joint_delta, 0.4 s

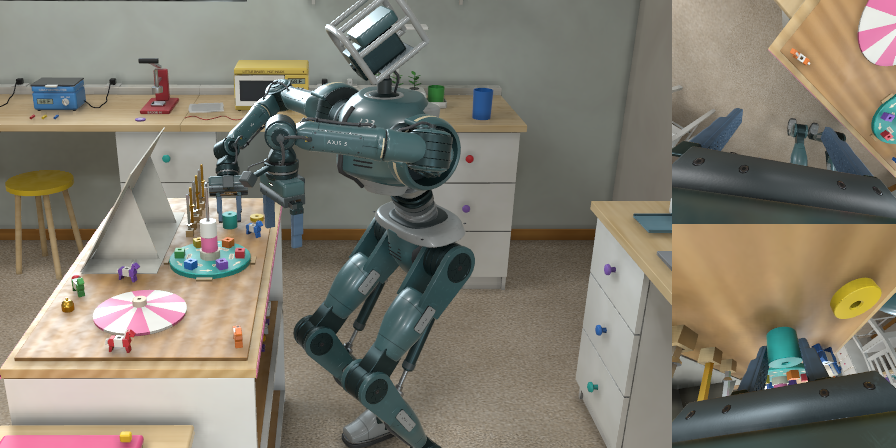R joints 102 92 -126 121 -72 42 -55, 354 -291 36, 23 56 -79, -92 38 0, 41. L joints 121 52 -110 82 108 -98 27, 500 344 255, 0 0 -100, 0 -100 0, 110. Torso joints 304. Base. Camera 1171 1700 887, -47 -80 -38, -86 51 0

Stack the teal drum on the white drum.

R535506570528512578562490 B500500500
